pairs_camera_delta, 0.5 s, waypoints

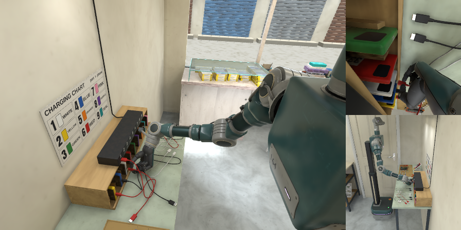R -192 253 863, -63 50 -59, 16 83 54, 1, tips 17 35 107, 19 58 109, 7 45 64, -10 42 57, -22 41 52. Base. Camera 731, 3 -84 -54

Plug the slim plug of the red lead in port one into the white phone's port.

position x=-8 y=-1 z=+0 grip=-1 thumb thumb_x=+2 thumb_y=+7 thumb_z=-4 index index_x=+1 index_y=-7 index_z=-5 middle middle_x=+0 middle_y=+0 middle_z=-1 ring ring_x=+0 ring_y=+0 ring_z=-1 little little_x=+1 little_y=+0 little_z=-1 | base forward=+0 left=+0 turn_left=+0.0
